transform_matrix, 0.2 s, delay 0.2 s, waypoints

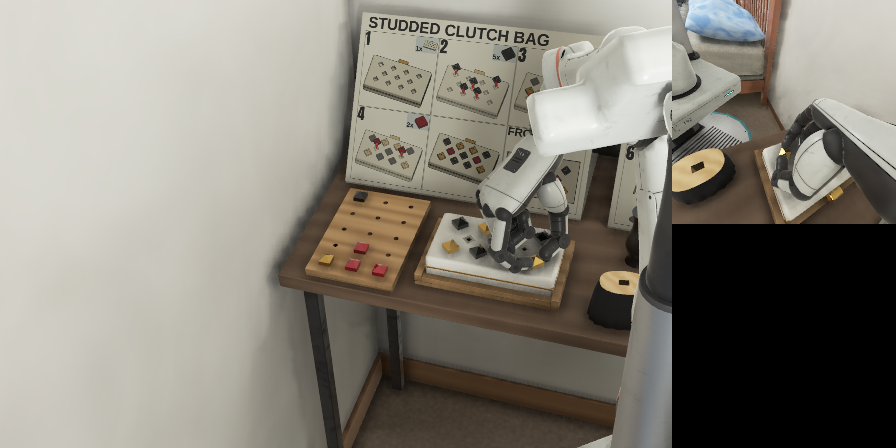R 462 -51 37, -34 -6 -94, -10 99 -3, 5, tips 24 47 155, 26 82 157, 9 64 90, -14 61 80, -31 59 73. Camera -431 504 1026, 73 -21 -65, -34 -94 -9
matrix: -0.936 -0.101 -0.337 0.462 -0.085 0.994 -0.063 -0.051 0.341 -0.030 -0.939 0.037; gripper: 0.005; thumb: 0.024 0.047 0.155; index: 0.026 0.082 0.157; middle: 0.009 0.064 0.090; ring: -0.014 0.061 0.080; little: -0.031 0.059 0.073

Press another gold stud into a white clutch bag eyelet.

matrix: -0.936 -0.101 -0.337 0.462 -0.085 0.994 -0.063 -0.051 0.341 -0.030 -0.939 0.038; gripper: 0.004; thumb: 0.024 0.046 0.155; index: 0.026 0.083 0.157; little: -0.030 0.059 0.072
